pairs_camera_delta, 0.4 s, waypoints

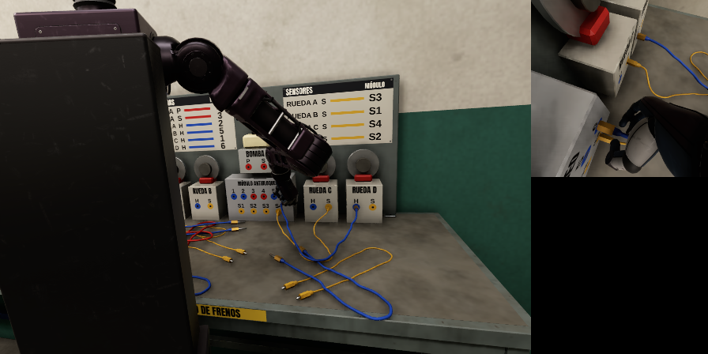R 60 86 1082, -35 62 70, 79 60 -14, 12, tips 14 22 91, 14 57 92, 6 36 61, -8 33 54, -18 34 47. Base. Camera 423, -7 -97 -22

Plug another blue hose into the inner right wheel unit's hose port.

position x=+2 y=-4 z=-2 rotation rx=+0.0 ry=+0.0 rz=+0.0 grip=+1 thumb thumb_x=+0 thumb_y=-1 thumb_z=-1 index index_x=+0 index_y=+1 index_z=+0 middle middle_x=+0 middle_y=+0 middle_z=+1 ring ring_x=+0 ring_y=+0 ring_z=+2 little little_x=+1 little_y=-1 little_z=+3 | base forward=+0 left=+0 turn_left=+0.0
